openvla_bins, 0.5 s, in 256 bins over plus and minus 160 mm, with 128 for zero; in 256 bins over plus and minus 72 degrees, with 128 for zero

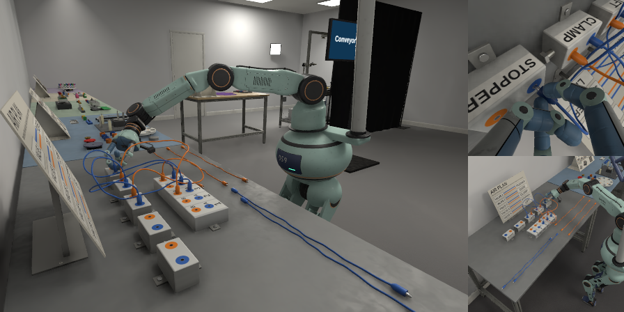R -397 36 944, -11 78 -61, -5 -62 -78, 17, tips 0 29 102, 10 -1 142, -10 -1 142. Base. Camera 390, 1 -95 -30

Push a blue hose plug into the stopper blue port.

128 132 130 128 128 128 26 128 128 128 128 128 128 128 128 128 128 128 128
